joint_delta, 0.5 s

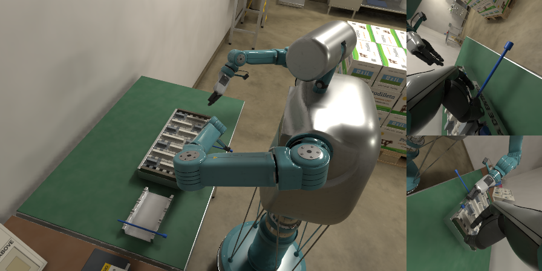R joints 37 72 -35 119 94 -55 -66, 441 -268 124, 42 0 -91, 0 100 0, 11, tips 16 29 124, 15 65 126, 6 44 74. L joints 83 16 -104 107 41 -44 14, 414 -79 39, 38 0 -93, 0 100 0, 13, tips 16 -28 106, 17 -67 107, 7 -44 74. Torso joints 314. Base. Camera 210 811 911, 17 -72 -67, -95 -30 8

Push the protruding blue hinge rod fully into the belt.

R500500500500500500500501t499500500i499500499m500500499 L499511503508622517502503t500502500i500499500m500500500 B500500500
